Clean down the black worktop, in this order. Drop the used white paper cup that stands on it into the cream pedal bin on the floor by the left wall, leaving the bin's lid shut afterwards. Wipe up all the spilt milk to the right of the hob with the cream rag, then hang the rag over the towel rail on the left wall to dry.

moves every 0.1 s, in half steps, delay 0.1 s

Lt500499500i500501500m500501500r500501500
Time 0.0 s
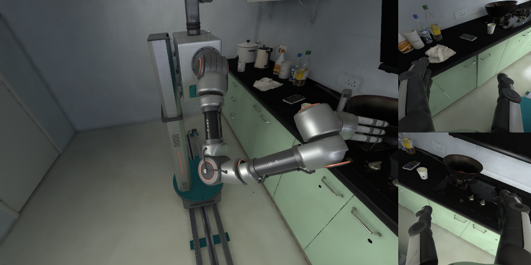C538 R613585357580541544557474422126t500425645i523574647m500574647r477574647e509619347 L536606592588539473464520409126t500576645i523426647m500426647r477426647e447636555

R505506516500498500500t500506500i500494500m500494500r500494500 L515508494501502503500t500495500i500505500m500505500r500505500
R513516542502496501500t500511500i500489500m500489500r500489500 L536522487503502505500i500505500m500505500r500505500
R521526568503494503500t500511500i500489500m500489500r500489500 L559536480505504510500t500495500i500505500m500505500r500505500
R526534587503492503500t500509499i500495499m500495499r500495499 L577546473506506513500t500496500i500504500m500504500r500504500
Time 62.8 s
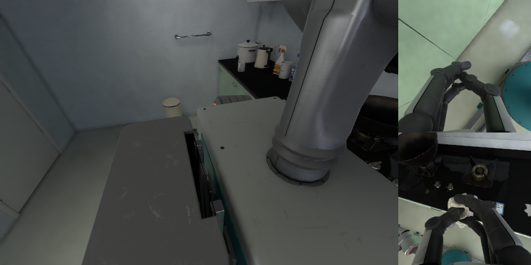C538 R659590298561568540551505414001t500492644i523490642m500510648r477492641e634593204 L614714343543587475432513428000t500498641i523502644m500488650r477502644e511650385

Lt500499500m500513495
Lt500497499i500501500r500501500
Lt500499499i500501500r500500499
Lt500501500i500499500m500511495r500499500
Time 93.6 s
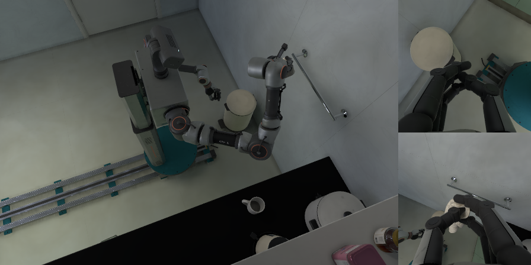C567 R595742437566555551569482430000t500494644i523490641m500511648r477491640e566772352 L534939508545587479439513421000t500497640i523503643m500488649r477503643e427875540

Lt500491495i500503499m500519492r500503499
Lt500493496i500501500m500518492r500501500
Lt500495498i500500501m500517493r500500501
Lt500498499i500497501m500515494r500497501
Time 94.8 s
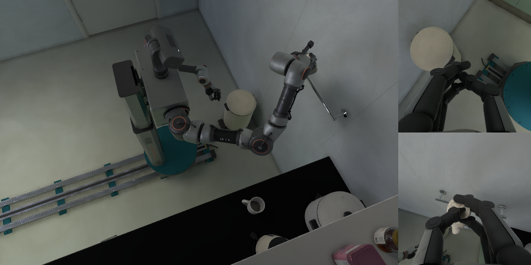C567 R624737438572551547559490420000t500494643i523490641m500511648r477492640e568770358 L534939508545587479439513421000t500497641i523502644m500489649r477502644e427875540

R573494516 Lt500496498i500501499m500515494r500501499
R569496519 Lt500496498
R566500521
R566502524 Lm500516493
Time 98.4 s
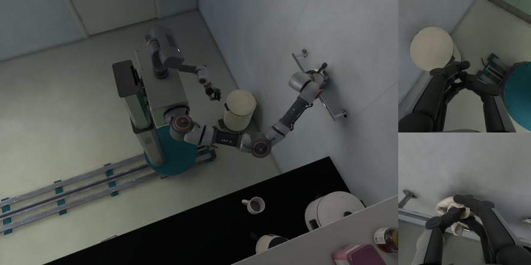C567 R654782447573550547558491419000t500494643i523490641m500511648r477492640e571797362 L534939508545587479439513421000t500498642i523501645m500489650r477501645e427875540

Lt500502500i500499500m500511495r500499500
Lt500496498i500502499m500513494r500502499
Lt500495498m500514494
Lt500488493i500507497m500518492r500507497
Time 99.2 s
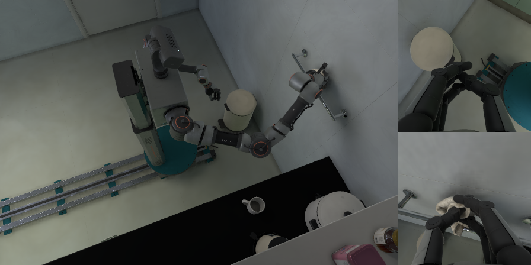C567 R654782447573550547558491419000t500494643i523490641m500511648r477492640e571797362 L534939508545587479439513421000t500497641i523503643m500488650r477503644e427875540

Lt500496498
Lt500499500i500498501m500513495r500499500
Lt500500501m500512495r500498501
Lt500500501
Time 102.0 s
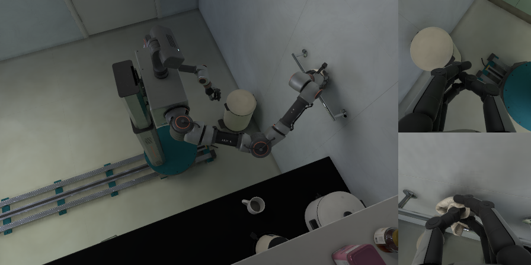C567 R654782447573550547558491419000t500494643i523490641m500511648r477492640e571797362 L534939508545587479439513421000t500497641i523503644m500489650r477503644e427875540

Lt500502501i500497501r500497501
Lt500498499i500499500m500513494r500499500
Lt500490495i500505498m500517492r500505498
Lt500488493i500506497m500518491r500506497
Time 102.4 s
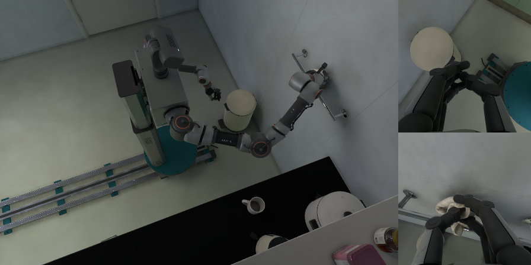C567 R654782447573550547558491419000t500494643i523490641m500511648r477492640e571797362 L534939508545587479439513421000t500498641i523501644m500489649r477501644e427875540

Lt500491495i500504498m500517492r500504498
Lt500499500i500498501m500514494r500498501
Lt500498500
Lt500498499m500515494
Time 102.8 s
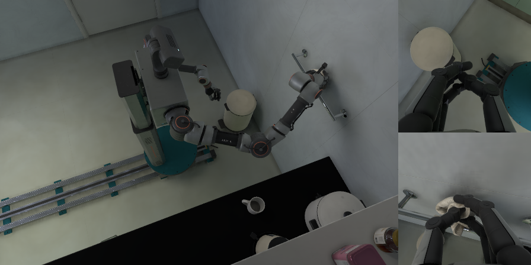C567 R654782447573550547558491419000t500494643i523490641m500511648r477492640e571797362 L534939508545587479439513421000t500497641i523503643m500488649r477503643e427875540

Lt500499499i500498501m500514494r500498501
Lt500499500m500513495
Lt500496498i500501500m500515494r500501500
Lt500494497i500502499m500516493r500502499
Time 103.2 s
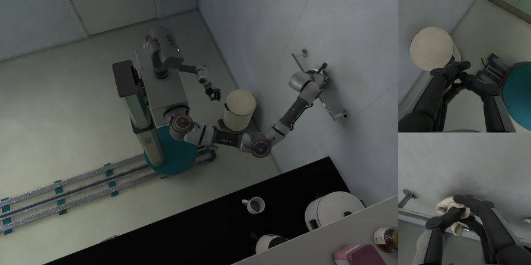C567 R654782447573550547558491419000t500494643i523490641m500511648r477492640e571797362 L534939508545587479439513421000t500498641i523502644m500489649r477502644e427875540

Lt500497499i500500499m500514494r500501500
Lt500499500i500498501m500513495r500498501
Lt500498499i500499500m500514494r500499500
hold
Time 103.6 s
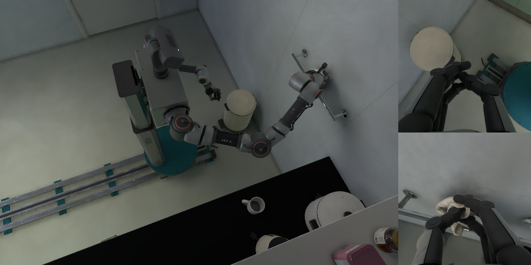C567 R654782447573550547558491419000t500494643i523490641m500511648r477492640e571797362 L534939508545587479439513421000t500498641i523502644m500489650r477502644e427875540

hold
R500498500502502501500 Lt500494497i500502499m500516493r500501499
R502488501506508506500 Lt500492496i500502499m500517493r500502499
R502478501512512511500 Li500503499m500517492r500502499
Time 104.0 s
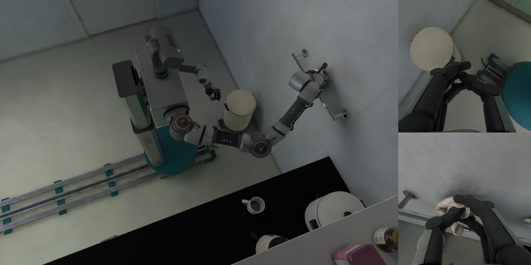C567 R654781447573550546556494417000t500494643i523489641m500511648r477492640e571796363 L534939508545587479439513421000t500497640i523503643m500489650r477503643e427875540

R502468501518518514500 Lt500494497i500501500m500516493r500501500
R502460501521522516500 Lt500497499i500499501m500515494r500499501
R504458502521524516500 Lt500499499i500497501m500514494r500498501
R504460502521524516500r500499500 Lt500501501i500496502m500513495r500497502
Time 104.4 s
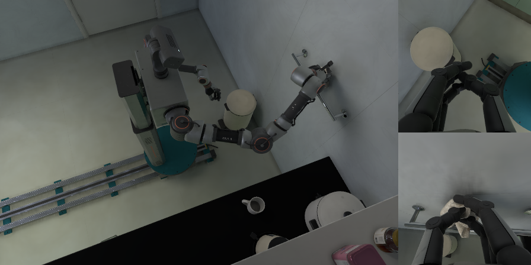C567 R655774448574552543544510411000t500494643i523489641m500512649r477492641e572792366 L534939508545587479439513421000t500497641i523504643m500488650r477503643e427875540

R502460501523524517500 Li500497501
R502458501523524517500 Lt500496498i500501500m500515494r500501500
R502460501521524516500 Lt500498499i500501500m500513495r500500499
R502464501521524516500 Li500500501r500500499
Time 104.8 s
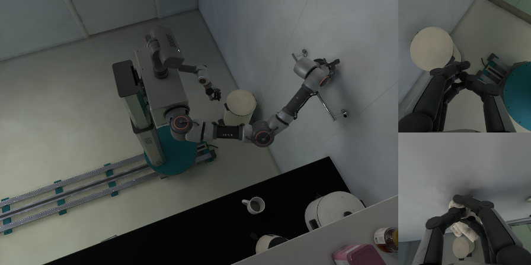C567 R655765448575554538525531408000t500495643i523489640m500512649r477493641e572785372 L534939508545587479439513421000t500498641i523502644m500489650r477502644e427875540

R501466503523524517500 Lt500499500i500499501r500499501
R502466501523524517500 Lt500497499i500500499m500513494r500500501
R502466501521524516500 Lt500499499i500500499r500499500
R502466501521524516500i500499500 Lt500501501i500498500m500511495r500498500
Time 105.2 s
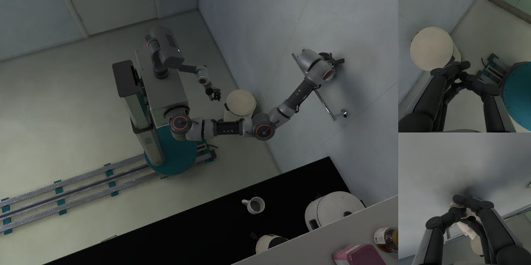C567 R656757448574558534500550414000t500495643i523488640m500512649r477493641e572776379 L534939508545587479439513421000t500498641i523502644m500489650r477501645e427875540

R502468501522524518500 Lt500497499i500501500m500513494r500501499
R502468501523524517500 Lt500489494i500505498m500518492r500505498
R499468502521524516500 Lm500517492
R500468500521522516500 Lt500496498i500500499m500514494r500501500
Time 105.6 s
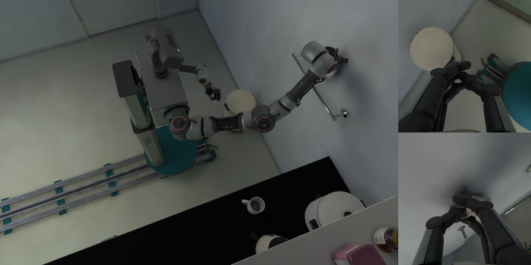C567 R656751448572562531480562424000t500495643i523488640m500512649r477493642e571770383 L534939508545587479439513421000t500497640i523504643m500489650r477503643e427875540

R500474500518518514500 Lt500501501i500496502m500512495r500496502
R500482500511514508500
R502490501505508503500 Lt500498499i500498501m500514494r500498500
hold
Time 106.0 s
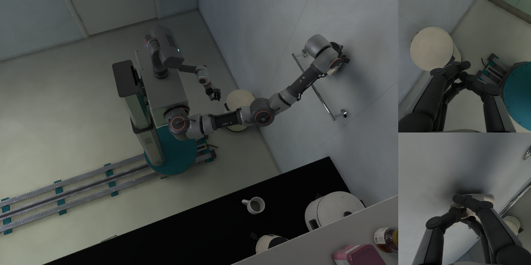C567 R656745448571564529466567435000t500496643i523487640m500512649r477493642e569763388 L533939508545587479439513421000t500498641i523501644m500489650r477501644e427875539

R500500500 Lt500497498i500501499r500501499
Lt500494497i500503499m500516493r500503499
Lt500491495i500504498m500517492r500504498
Lm500518492
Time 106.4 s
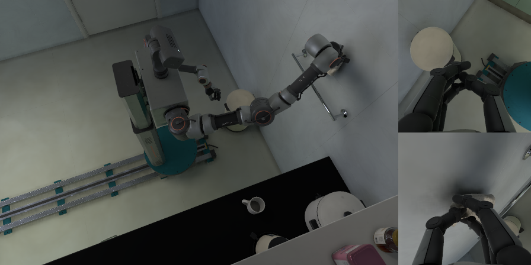C567 R656745448571564529466567435000t500496643i523487640m500512649r477493642e569763388 L534939508545587479439513421000t500497640i523504643m500489650r477504643e427875540

Lt500496498i500499500m500515493r500500501
Li500498501r500498501
R500500500502500501500 Lt500497499m500515494
hold
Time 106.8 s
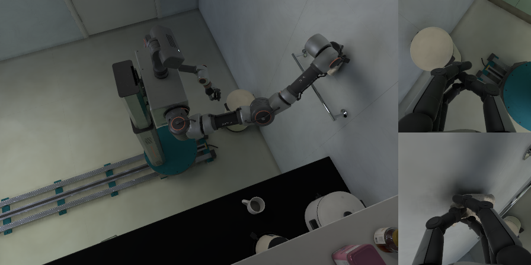C567 R656745448571564529466568435000t500496643i523487640m500512649r477493642e569763388 L534939508545587479439513421000t500497640i523503643m500488649r477503643e427875540

Lt500496498m500516493
Lm500515493
hold
Lt500495497i500501500m500516493r500501500
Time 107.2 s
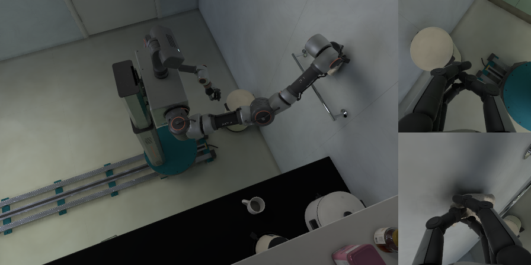C567 R656746448571564530465568435000t500496643i523487640m500512649r477493642e569763388 L534939508545587479439513421000t500497640i523503643m500488649r477503643e427875540

Lt500494497
Lt500495498
Lt500498499i500499500m500515494r500499500
Lt500499500i500498501m500514495r500498501
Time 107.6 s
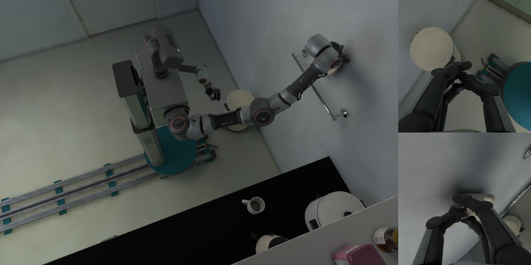C567 R656746448571564530465568435000t500496643i523487640m500512649r477493642e569763388 L534939508545587479439513421000t500497640i523504643m500488649r477504643e427875540

Lt500499500m500513495
Lt500497498i500499500m500515494r500500501
Lt500499500i500498501m500513495r500499501
Lt500500501
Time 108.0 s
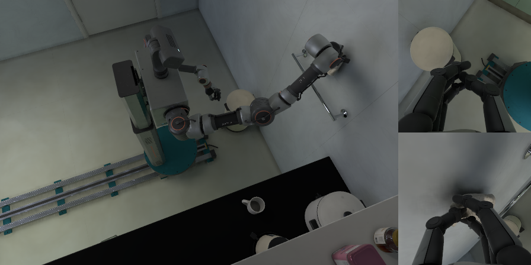C567 R656746448571564530465568435000t500496643i523487640m500512649r477493642e569763388 L534939508545587479439513421000t500498641i523502644m500489650r477502644e427875540

R500504500 Lt500499500r500499500
R500524500 Lt500502501i500498501m500511495r500498501
R501544498 Lt500504502i500497501m500509496r500497501
R501554498e513552484 Lt500501500i500499500m500511495r500498500
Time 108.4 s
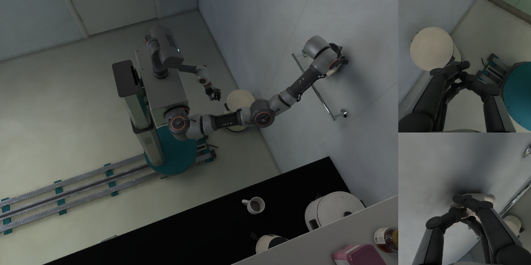C567 R656749448571564529465568435000t500496643i523487640m500512649r477493642e569765387 L533939508545587479439513421000t500499641i523500645m500489650r477501645e427875540

R500558500e512554486 Lt500497498i500502499m500513494r500501499
R500558500 Lt500491495i500505497m500516492r500505497
R499556502501498498500 Lt500486492i500508496m500519491r500508496
R498560499498496495500 Lt500485491i500508496m500520490r500508496
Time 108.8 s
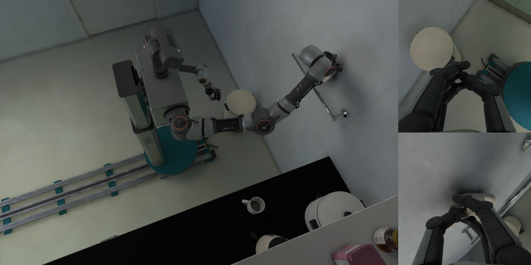C567 R656763448571564530466568435000t500496643i523487640m500512649r477493642e572779382 L533939508545587479439513421000t500497640i523503643m500489649r477504643e427875540

R499562497498494492500 Lt500489494i500504499m500519492r500503499
R499562497500494491500 Lt500497499i500497502m500515494r500497502
R496560498501492489500 Lt500501501i500493503m500513494r500493503
R496554498500492491500 Lt500504502i500492503m500511495r500493503
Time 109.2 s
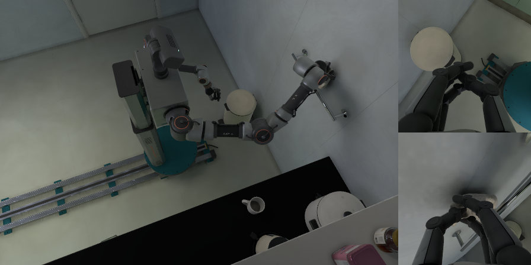C567 R656777448574558533475570433000t500496643i523488640m500512649r477493642e573792374 L534939508545587479439513421000t500497641i523504643m500488650r477504643e427875540

R498544499499494493500 Li500495502m500512495
R499524502 Lt500494497i500502499m500516493r500502499
Lt500488493i500506497m500518492r500506497
Lt500487493i500507497m500519492
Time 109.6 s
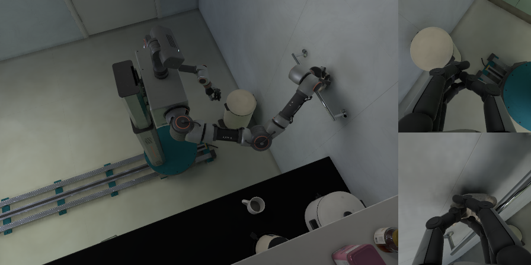C567 R655783448575556534479570432000t500496643i523488640m500512649r477493642e572798371 L534939508545587479439513421000t500498641i523501644m500489649r477502644e427875540

Lt500492496i500503499m500517493r500502499
Lt500497498i500498501m500515493r500498501
Lt500502501i500494503m500513495r500495503
Lt500501500i500495502
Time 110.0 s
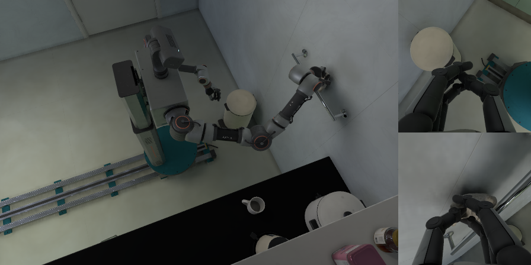C567 R655783448575556534479570432000t500496643i523488640m500512649r477493642e572798371 L534939508545587479439513421000t500497640i523505643m500488650r477504642e427875540

Lt500495497i500499500m500516493r500500501
Lt500492495i500503498m500517492r500503498
Lt500490495i500505498m500518492r500505498
Lt500489494m500519491r500504497
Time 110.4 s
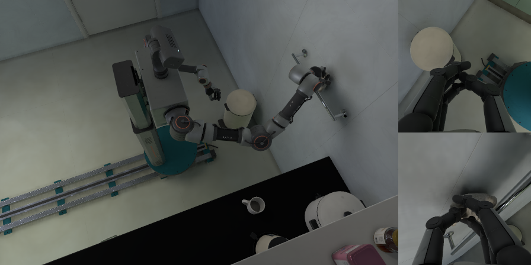C567 R655783448575556534479570432000t500496643i523488640m500512649r477493642e572798371 L534939508545587479439513421000t500497640i523503643m500489649r477504643e427875540

Lt500490495m500518492r500502499
Lt500498499i500497501m500514494r500497501
Lt500500501i500495502m500514494r500495502
Lt500499500i500496502r500496502
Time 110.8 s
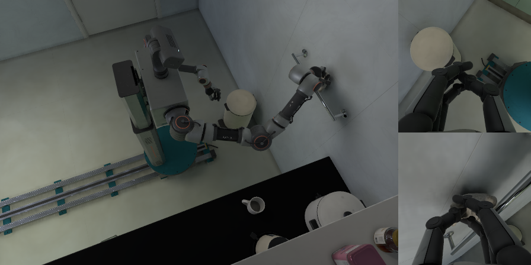C567 R655783448575556534479570432000t500496643i523488640m500512649r477493642e572798371 L534939508545587479439513421000t500497640i523504643m500488649r477504643e427875540

Lt500495497i500500501m500516493r500500501
Li500501499r500501500
Lt500497499i500501500m500515494r500501500
Lt500499499i500499500m500514494r500499500
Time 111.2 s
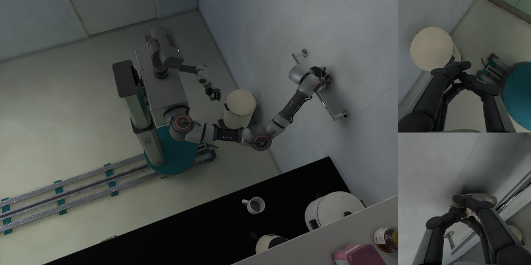C567 R655783448575556534479570432000t500496643i523488640m500512649r477493642e572798371 L534939508545587479439513421000t500497640i523503643m500488649r477503644e427875540

Lt500497499i500499500m500515494
Lt500498499i500499500m500514494
R495502497499498497500 Lt500493496i500502499m500517493r500502499
R476506490495492493500e496520478 Lt500492496i500503499r500503499
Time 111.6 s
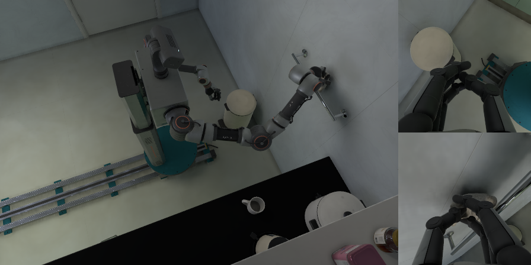C567 R655783448575556535479570432000t500496643i523488640m500512649r477493642e572798371 L534939508545587479439513421000t500497640i523502644m500489649r477502644e427875540

R458510482492488489500e491534461 Lt500492495m500518492
R448516479490484485500e487536448 Lt500495498i500501500m500516493r500501500
R448522479486482484500 Lt500499500i500497501m500514494r500497501
R453530482485482485500
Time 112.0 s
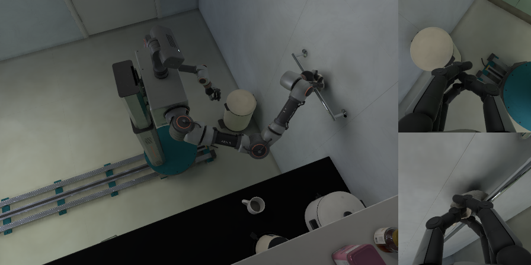C567 R646786444577551538493566426000t500495643i523488641m500512649r477492641e570804363 L534939508545587479439513421000t500497640i523505643m500488650r477505643e427875540

R461534484484480487500 Lt500500501i500497502m500513495
R468540488486482488500 Lt500496498i500501500m500515494r500501500
R475542491486484488500 Li500501500r500501500
R483542493489486492500 Lt500499500i500499500m500513495r500499501
